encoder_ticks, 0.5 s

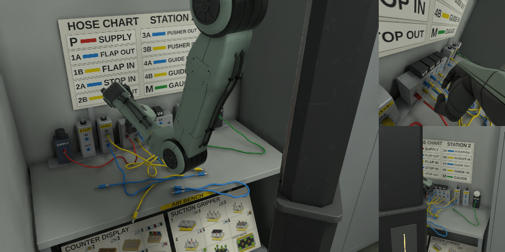R joints 29 13 94 -38 -91 93, 494 -379 119, 26 -16 -95, -53 -85 0, 7, tips 22 37 129, 24 75 131, 8 52 90, -14 48 80. Torso joints 761. Base. Camera -57 642 733, 28 -84 -46, -95 -32 0
2382,2192,3123,1618,1014,3101,7,22,37,129,24,75,131,8,52,90,-14,48,80,761,0,0,2048

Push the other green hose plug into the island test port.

2633,2081,3258,1823,1221,2728,6,22,37,129,24,75,131,8,52,90,-14,48,80,761,0,0,2048
